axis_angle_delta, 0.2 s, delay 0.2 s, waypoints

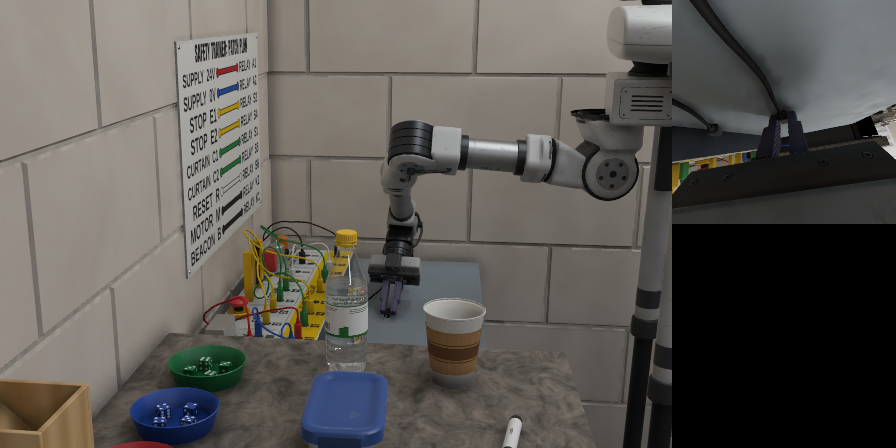R 656 -50 16, 1 74 -67, -100 1 0, 12. Base. Camera 363 1634 641, 23 -94 -25, -97 -24 0

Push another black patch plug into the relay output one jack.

position: 0.2 -1.0 3.0; gripper: 0.0
base: 0.0 0.0 0.0
